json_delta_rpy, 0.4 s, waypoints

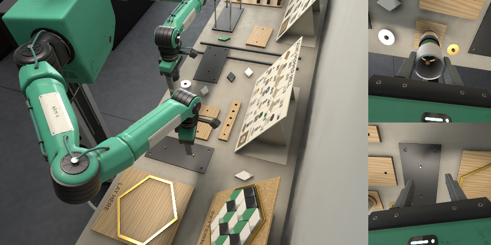R 499 -255 130, 0 0 -100, 0 -100 0, 60. L 389 17 165, 0 0 -100, -21 -98 0, 51. Base. Camera 661 -842 975, -18 62 -77, 98 17 -10

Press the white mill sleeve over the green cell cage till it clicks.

{"right": {"position": {"x": -0.1, "y": -0.2, "z": 0.0}}, "left": {"position": {"x": 1.5, "y": 0.0, "z": -5.4}, "rotation": {"roll": -0.1, "pitch": -0.1, "yaw": 0.0}, "grip": 0.38}, "base": {"forward": -0.1, "left": 0.0, "turn_left": 0.0}}
